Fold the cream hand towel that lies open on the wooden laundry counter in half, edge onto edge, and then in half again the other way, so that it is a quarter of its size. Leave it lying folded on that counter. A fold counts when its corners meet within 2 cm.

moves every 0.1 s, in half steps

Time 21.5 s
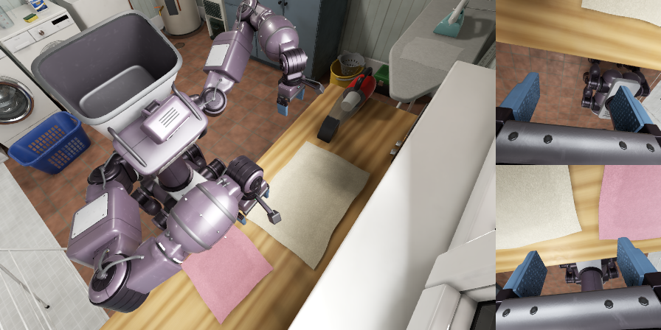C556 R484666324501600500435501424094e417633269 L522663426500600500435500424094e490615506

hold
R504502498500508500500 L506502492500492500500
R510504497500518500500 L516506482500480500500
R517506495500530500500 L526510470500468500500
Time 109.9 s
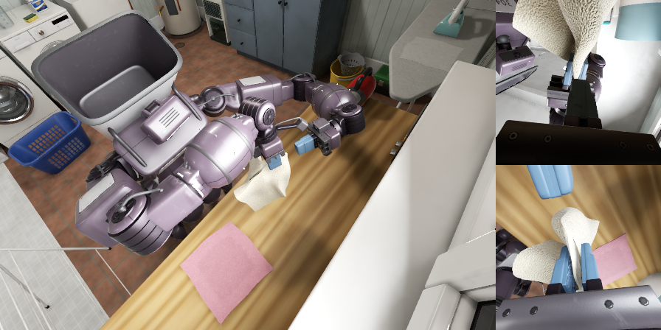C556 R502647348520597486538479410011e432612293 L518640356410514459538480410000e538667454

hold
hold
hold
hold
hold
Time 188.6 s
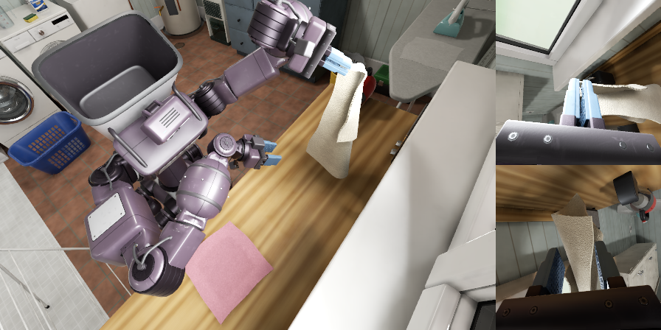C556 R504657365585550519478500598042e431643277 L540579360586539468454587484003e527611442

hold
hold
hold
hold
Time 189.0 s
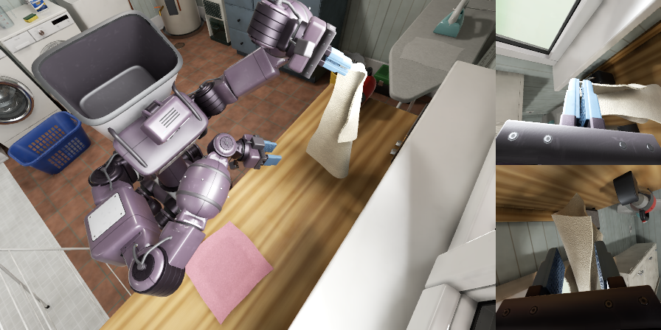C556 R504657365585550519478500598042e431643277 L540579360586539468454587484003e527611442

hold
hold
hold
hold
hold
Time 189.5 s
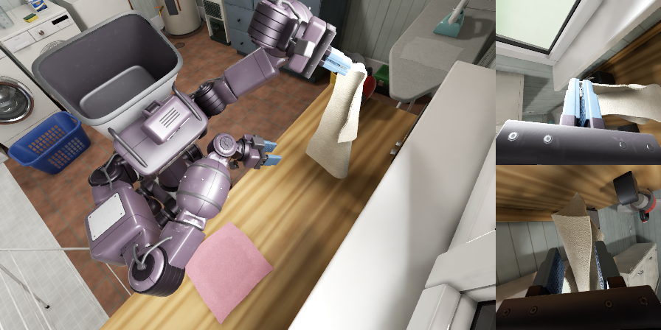C556 R504657365585550519478500598042e431643277 L540579360586539468454587484003e527611442

hold
hold
hold
hold
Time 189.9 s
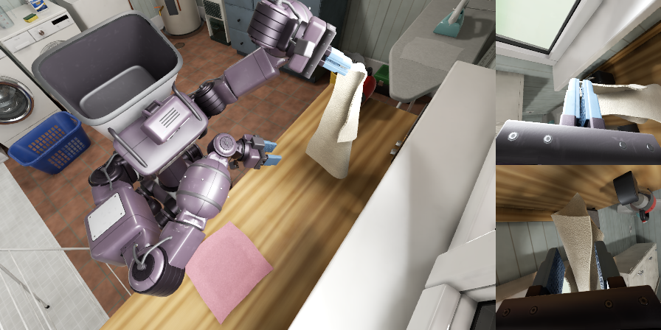C556 R504657365585550519478500598042e431643277 L540579360586539468454587484003e527611442

hold
hold
hold
R503504505501506498500 L500502500
R507508511500514497500
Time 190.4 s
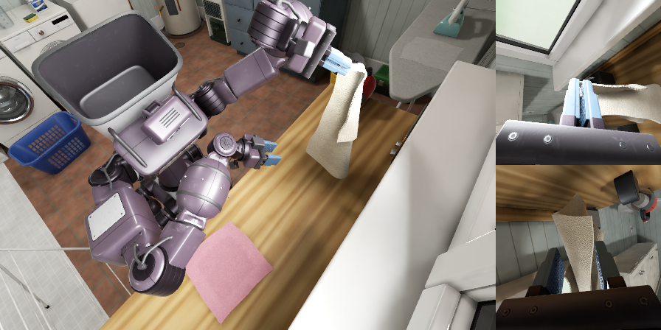C556 R505657365585549518480500598042e432643277 L540579360586539468454587484003e528611442

R510512516501520496500e531496529 L502504501
R514512518499524494503 L500506500
R514514521499528494500 L500506500
R517518524499530494500 L500506500
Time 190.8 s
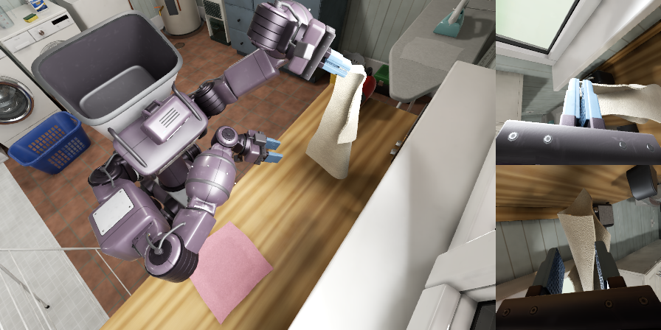C556 R507660369589546502497500600042e439643285 L540580360586539468454587484003e528611442

R517520524498532493500 L500508500
R514516524499530492500e543498559 L500506500
R508508516499518494500e520472539 L499504502
Re499448517
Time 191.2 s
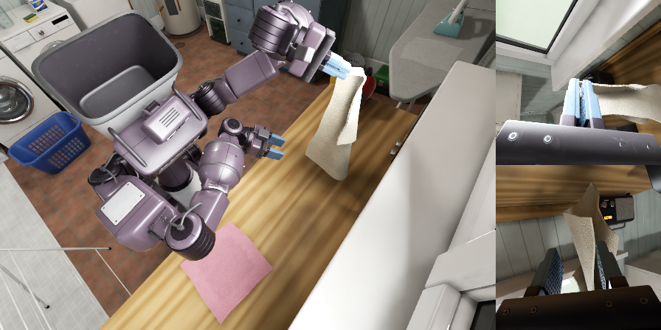C556 R510663373589542485516500599045e448641297 L541581360586539468454587484003e528612442

R500500497500502500500e490438510 L498500499
Re487436510
Re486436512
Re485436516 L499498502
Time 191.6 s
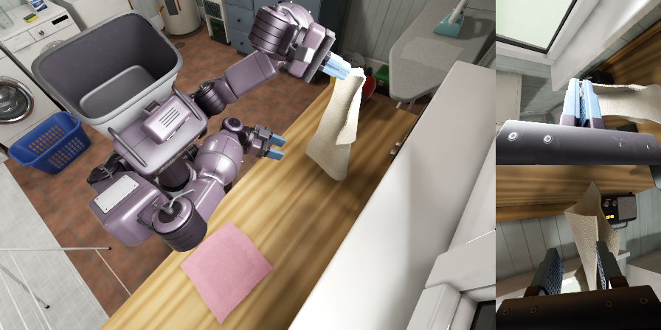C556 R510663373589542484518500598045e445627299 L540582360586539468454587484003e528612442

Re485440519
R503502505500506500500e497454530
R512510514500518497500e520482549 L500504500
R522516520499528494500e537506562 L500508500
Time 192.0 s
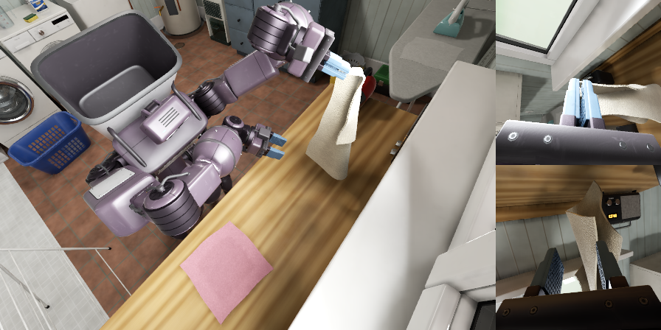C556 R511664375588541478524500597045e445618306 L540582360586539468454588484003e528612443

R534518519498532496500e541514571 L503508500
R536516516498532496500 L500506500
R535514517498530496500 L499506502
R530514516498528496500 L499506502
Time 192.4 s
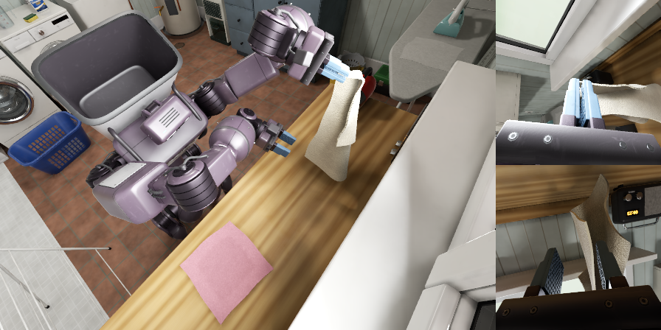C556 R519668379582538457546500589045e453622321 L540583360586539468454588484003e528613443

R526514513498524496500 L500506500
R519510508498518499500
R513506506498512499500 L500502500
R509502505498506499500
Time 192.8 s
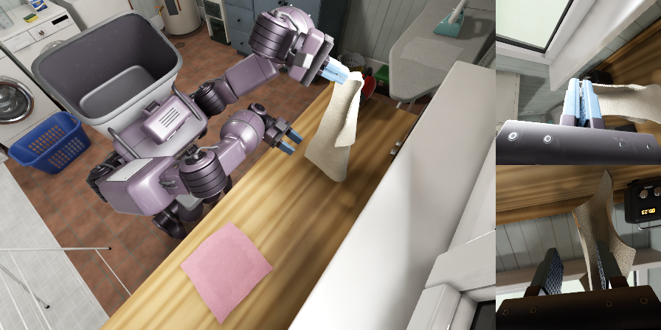C556 R523670380576537446558500581045e457626330 L540584360586539468454587484003e529613443

R503502502
hold
hold
hold
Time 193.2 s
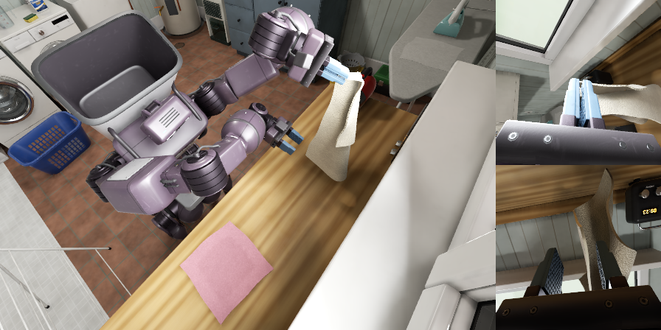C556 R524671381575536445559500581045e457626331 L540584360586539468454587484003e529613444

hold
hold
R500498500 L497498500
hold
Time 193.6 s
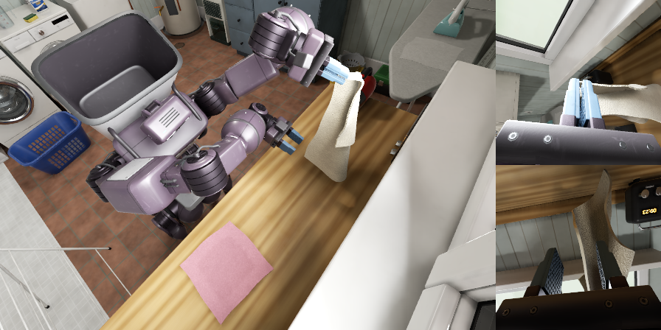C556 R524671381575536445559500581045e457626331 L540584360586539468454587484003e529613443

hold
hold
hold
hold
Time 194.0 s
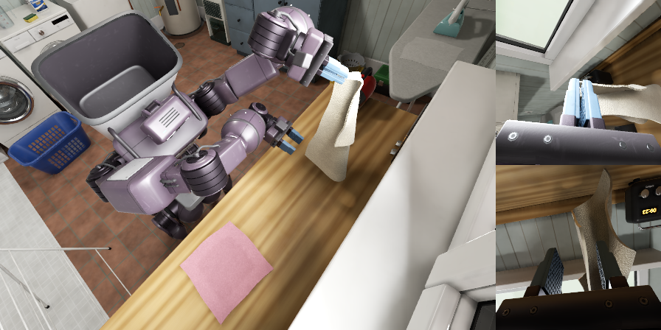C556 R524670381575536445559500581045e457626331 L540584361586539468454587484003e529613443

hold
hold
hold
hold
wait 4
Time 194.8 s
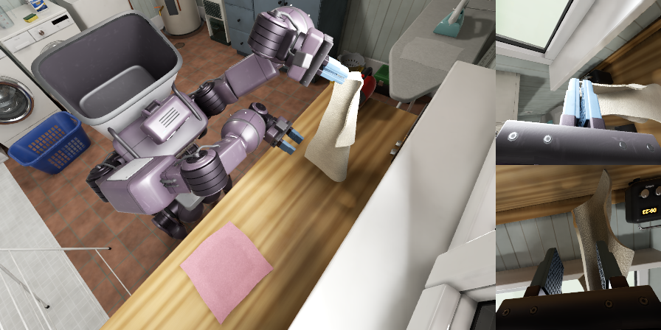C556 R524670381575536445559500581045e457626331 L540584361586539468454587484003e528613443

R511508493500502500495
R522514485
R533522478500500500495
R535522474
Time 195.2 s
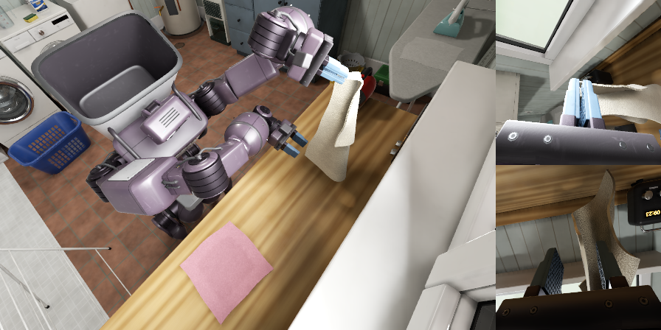C556 R528673378575536444560500580045e458628330 L540584361586539468454587484003e529613443

R534522476
R530518478501500498495e502510497
R522514485
R513510490500500500495
